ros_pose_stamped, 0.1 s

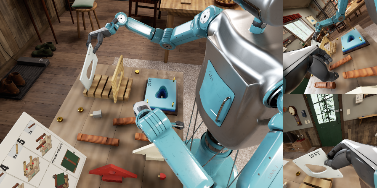R 595 -430 171, 34 73 -59, 92 -39 4, 0, tips 16 40 124, 21 53 126, 8 54 125. L 432 45 154, 2 -18 -98, -12 98 -18, 43, tips 15 -18 124, 21 -76 125, 4 -76 125. Base. Camera 525 466 748, -14 -68 -72, -98 20 1
right_pose: {position: {x: 0.5947, y: -0.4304, z: 0.1707}, orientation: {x: -0.740, y: -0.498, z: -0.387, w: 0.233}}
right_gripper: {position: 0.0000}
right_thumb: {thumb_x: 0.0159, thumb_y: 0.0395, thumb_z: 0.1241}
right_index: {index_x: 0.0212, index_y: 0.0535, index_z: 0.1257}
right_middle: {middle_x: 0.0075, middle_y: 0.0543, middle_z: 0.1254}
left_pose: {position: {x: 0.4321, y: 0.0449, z: 0.1538}, orientation: {x: -0.062, y: 0.994, z: -0.091, w: 0.005}}
left_gripper: {position: 0.0430}
left_thumb: {thumb_x: 0.0153, thumb_y: -0.0178, thumb_z: 0.1244}
left_index: {index_x: 0.0212, index_y: -0.0757, index_z: 0.1253}
left_middle: {middle_x: 0.0042, middle_y: -0.0758, middle_z: 0.1252}
base: {forward: 0.0000, left: 0.0000, turn_left: 0.000}

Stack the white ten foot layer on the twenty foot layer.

right_pose: {position: {x: 0.5950, y: -0.4281, z: 0.2059}, orientation: {x: -0.780, y: -0.534, z: -0.283, w: 0.161}}
right_thumb: {thumb_x: 0.0211, thumb_y: 0.0764, thumb_z: 0.1032}
right_index: {index_x: 0.0189, index_y: 0.0281, index_z: 0.1116}
right_middle: {middle_x: 0.0052, middle_y: 0.0404, middle_z: 0.1182}
left_pose: {position: {x: 0.4323, y: 0.0454, z: 0.1535}, orientation: {x: -0.062, y: 0.994, z: -0.091, w: 0.004}}
left_gripper: {position: 0.0425}
left_thumb: {thumb_x: 0.0146, thumb_y: -0.0179, thumb_z: 0.1242}
left_index: {index_x: 0.0215, index_y: -0.0755, index_z: 0.1254}
left_middle: {middle_x: 0.0042, middle_y: -0.0752, middle_z: 0.1247}
